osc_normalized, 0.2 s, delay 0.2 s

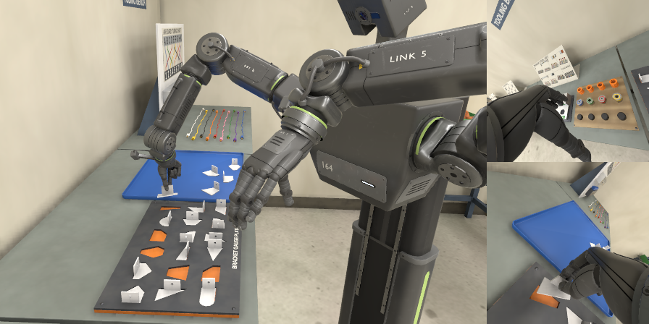R 340 -521 79, 0 8 -100, -56 -82 -7, 0, tips 13 32 104, 20 42 105, 6 44 105, -9 35 47, -18 35 43. L 459 116 324, 0 0 -100, -100 0 0, 81, tips 13 10 103, 18 -89 104, 3 -90 105, -11 -90 102, -24 -88 86. Base. Camera 756 485 571, -54 -77 -35, -82 56 4

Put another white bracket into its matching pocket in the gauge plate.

[0.000, 0.001, -0.014, 0.000, 0.000, 0.000, 0.99, 0.011, 0.001, 0.000, 0.000, 0.000, 0.000, 0.000, 0.000, 0.000, 0.000, 0.000, 0.000, -0.002, 0.006, 0.000, 0.000, -0.003, 0.000, 0.000, 0.000, 0.000, -1.00, 0.000, 0.000, 0.000, 0.000, 0.000, 0.000, 0.000, 0.000, 0.000, 0.000, 0.000, 0.000, 0.000, 0.000, 0.000, 0.000, 0.000, 0.000]
